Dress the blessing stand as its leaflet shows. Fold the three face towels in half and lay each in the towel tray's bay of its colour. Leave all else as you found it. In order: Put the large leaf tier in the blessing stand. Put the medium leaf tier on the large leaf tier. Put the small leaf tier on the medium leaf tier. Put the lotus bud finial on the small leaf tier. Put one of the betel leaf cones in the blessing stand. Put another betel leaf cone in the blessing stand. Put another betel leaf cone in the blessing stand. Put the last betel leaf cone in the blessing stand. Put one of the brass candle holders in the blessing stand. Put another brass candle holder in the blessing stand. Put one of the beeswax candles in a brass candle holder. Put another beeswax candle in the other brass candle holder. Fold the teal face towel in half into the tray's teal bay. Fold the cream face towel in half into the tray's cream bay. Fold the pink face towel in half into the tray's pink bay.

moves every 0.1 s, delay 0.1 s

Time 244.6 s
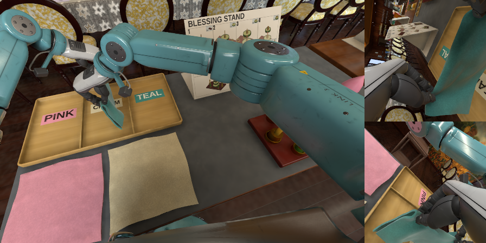C555 R434589331486598516401487489000t514537625i521552626m505551626e534546310 L420589372486590541406501467000t516463625i523449626m504451626e397564280 E492555

hold
hold
hold
hold
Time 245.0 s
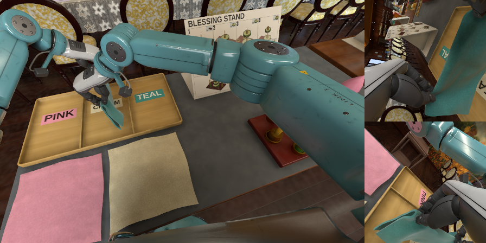C555 R434589331486598516401487489000t514537625i521552626m505551626e534546310 L420589372486590541406501467000t516463625i523449626m504451626e397564280 E492555

hold
hold
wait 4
R500503500 L501503501
R501506500 L501507501
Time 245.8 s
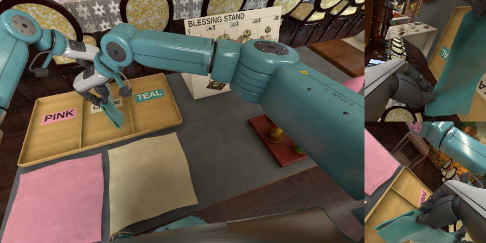C555 R434589331486598516401487489000t514537625i521552626m505551626e534546310 L420589372486590541406501467000t516463625i523449626m504451626e397564280 E492555

R503510500 L503511501500500501500
R505513501 L505513502
R509513503 L509513503
R513511505 L512511504
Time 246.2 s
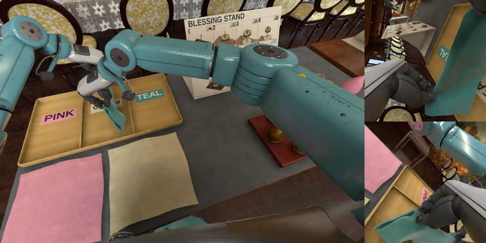C555 R435593331486598516401487489000t514537625i521552626m505551626e535548311 L422593373485590541406500467000t516463625i523449626m504451626e398566280 E492555

R515508505 L515508505
R516505505 L516506506
R517504505 L516505506
R517505506 L517504506
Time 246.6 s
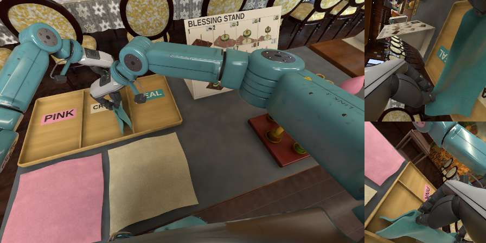C555 R441597334486598516401487489000t514537625i521552626m505551626e540551312 L427597375485590541406500467000t516463625i523449626m504451626e402568281 E492555

R517506506499500499500 L517505506
R516506505 L517506505
R515507505e514501501 L516508505
R515509505e514502501 L515509505
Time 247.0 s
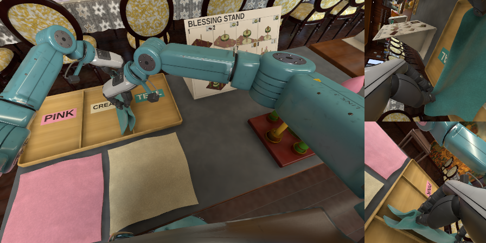C555 R448599336486598515401488489000t514537625i521552626m505551626e547553312 L435599377485590541406500467000t516463625i523449626m504451626e406568284 E492555

R515510505e513504500 L514510505
R514511504 L514511505
R514512504 L513511505
R513513504 L513512504
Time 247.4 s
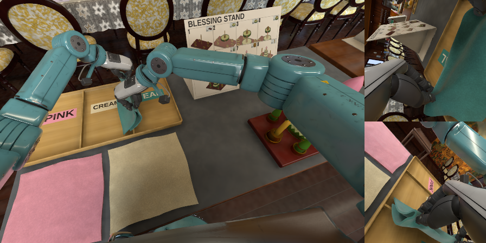C555 R455603338486598515401488489000t514537625i521552626m505551626e552554313 L441604379485590541406500467000t516463625i523449626m504451626e411569286 E492555

R513512505 L513512504
R513512504 L514512504
R513511505 L513512504
R513511505 L513512505
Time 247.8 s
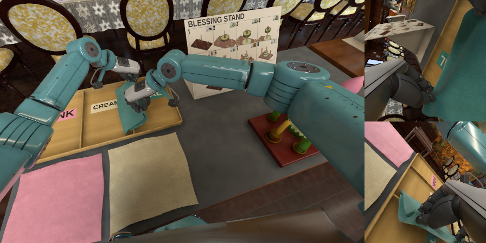C555 R460609340486598515401488489000t514537625i521552626m505551626e557558312 L447609381485590541406500467000t516463625i523449626m504451626e416570287 E492555

R514511505 L514511505
R514511505 L514510505
R514510504 L515509505
R515508505 L515509505
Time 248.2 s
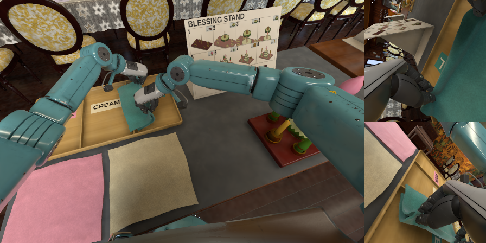C555 R466613342486598515401488489000t514537625i521552626m505551626e561561311 L452614383485590541406500467000t516463625i523449626m504451626e421570289 E492555

R516507505 L516507505
R517506505 L517505505
R517505505 L517505506
R517504506e513499499 L517504506
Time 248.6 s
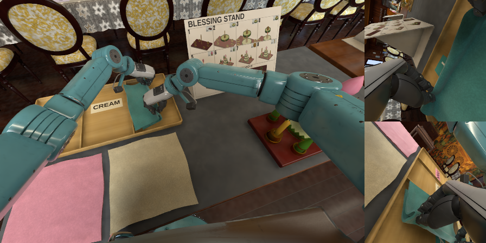C555 R473616344486598515401488489000t514537625i521552626m505551626e566563310 L459617385485590541406500467000t516463625i523449626m504451626e428568291 E492555

R516504506 L516503506
R514503505 L513503505
R510502503 L510502503
R506501502 L507502501
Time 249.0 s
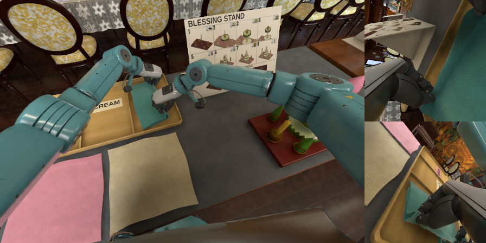C555 R479618346486598515401488489000t514537625i521552626m505551626e570562309 L466618388485590541406500467000t516463625i523449626m504451626e436564293 E492555

R503501501 L503501501
hold
hold
hold
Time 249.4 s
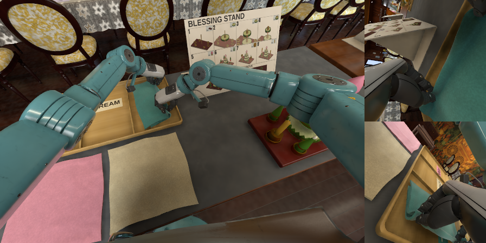C555 R481618347486598515401488489000t514537625i521552626m505551626e572563309 L468618388485590541406500467000t516463625i523449626m504451626e439562294 E492555

R502500501t503525490i499484493m500493496 L502500501t502475490i496514494m500506496
R506500502501500501500t502511495i500497498m500503498 L506499502501499501500t500489495i498502498m500496498e501496501
R511500504t501495499i499511500m500513500 L510497503502499501500t500505499i499487501m500484501e500497500
R514499504t500488499i496514499m500514499 L512497503503498501500t500512500i501484501m500486500e502498500
R514496504500499498500t501486500i498517499m500514500 L515494503t500514500i500484499m500484500e505496500
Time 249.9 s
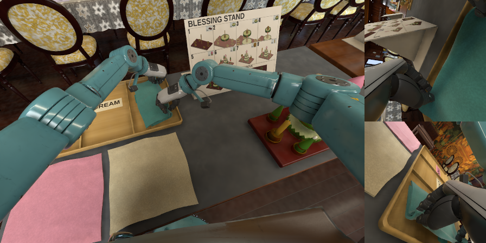C555 R484618348486598516401487489003t514538624i523554626m504557625e574563308 L470618389484589543406499466002t515462624i521445626m504445625e439561294 E492555

R514492504500500497500i498510499m500507500 L515492502502499500500t500509500i500492498m500492499e505495501
R511488501500500497500t500497500i499504500m500502500 L512489501501499500500t500503500i500498499m500496500e498497501
R508485497500499497500 L510486498500499500500e490497501
R506485493500498497500 L506486494499499500500t500499500m500501500e484497501
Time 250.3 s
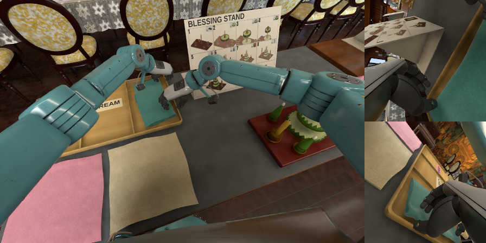C555 R489615349489598516401490489029t515525624i521569625m504569625e577560308 L475615390483588545407500464029t515475624i521431625m504431625e440559295 E492555

R504485491500498497500 L504486492498500499500i500501500m500501500e483496500
R504485490 L503485491498500499500
R504485489499499498500 L503486491497500499500
R503486489499498498500 L504487490497500499500
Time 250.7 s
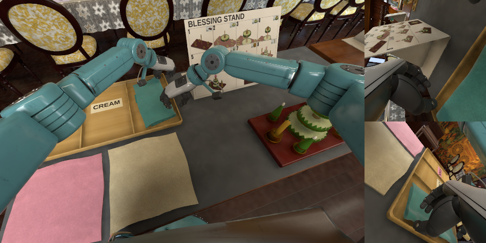C555 R492609346492598516401494486028t515525624i521568625m504568625e580556309 L478609387483589543407500463027t515474624i521432625m504432625e434558295 E492555

R504487488499498498500 L504487489497500499500
R504487488499498498500 L503487489497501498500
R505488487498498498500 L504488489496501498500
R505489487498498499500 L504489488496501498500
